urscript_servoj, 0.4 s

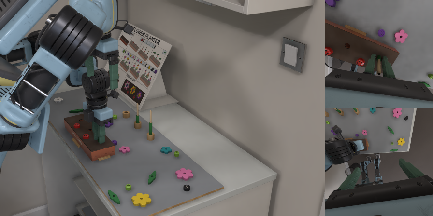R joints 14 141 47 115 -38 85 -128, 375 -214 336, 0 0 -100, 0 -100 0, 110. L joints 125 -1 -98 90 95 -82 90, 433 -86 62, 0 0 -100, 0 -100 0, 20. Torso joints 358. Base. Camera -214 -1161 784, 59 68 -44, 76 -65 1
servoj([0.2483, 2.4615, 0.8254, 1.9986, -0.6664, 1.4908, -2.2419]) # right
rq_move(0) # right
servoj([2.1893, -0.0114, -1.7166, 1.5761, 1.6566, -1.4234, 1.5759]) # left
rq_move(208) # left
set_torso([0.358])
set_base([0.000, 0.000, 0.0000])

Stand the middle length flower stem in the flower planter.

servoj([2.1928, -0.0109, -1.7127, 1.5765, 1.6600, -1.4272, 1.5757]) # left
rq_move(163) # left
